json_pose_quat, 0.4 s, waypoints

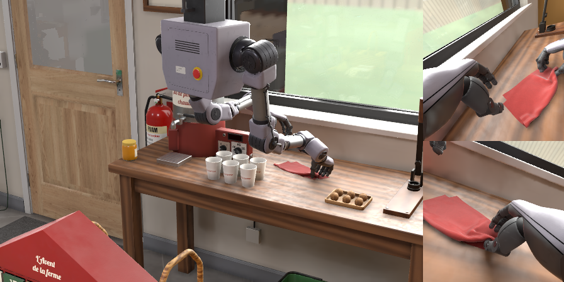R 557 -116 819, 12 33 -93, 98 8 16, 30, tips 16 23 124, 22 68 125, 5 68 125, -12 63 122, -32 64 110. L 593 103 928, 1 -28 -96, -88 45 -14, 44, tips 15 -17 124, 23 -76 125, 5 -76 125, -13 -77 122, -34 -77 109. Base. Camera -1612 -1636 1850, 67 67 -32, 70 -71 -1
{"right": {"position": [0.557, -0.116, 0.819], "rotation": [0.067, -0.657, -0.732, -0.168], "gripper": 0.030, "thumb": [0.016, 0.023, 0.124], "index": [0.022, 0.068, 0.125], "middle": [0.005, 0.068, 0.125], "ring": [-0.012, 0.063, 0.122], "little": [-0.032, 0.064, 0.110]}, "left": {"position": [0.593, 0.103, 0.928], "rotation": [0.066, 0.509, -0.850, 0.123], "gripper": 0.044, "thumb": [0.015, -0.017, 0.124], "index": [0.023, -0.076, 0.125], "middle": [0.005, -0.076, 0.125], "ring": [-0.013, -0.077, 0.122], "little": [-0.034, -0.077, 0.109]}, "base": [0.000, 0.000, 0.000]}

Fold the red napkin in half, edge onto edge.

{"right": {"position": [0.557, -0.117, 0.813], "rotation": [0.094, -0.673, -0.718, -0.152], "gripper": 0.031, "thumb": [0.015, 0.022, 0.124], "ring": [-0.012, 0.062, 0.122]}, "left": {"position": [0.592, 0.103, 0.928], "rotation": [0.066, 0.505, -0.852, 0.120], "ring": [-0.014, -0.077, 0.122]}}
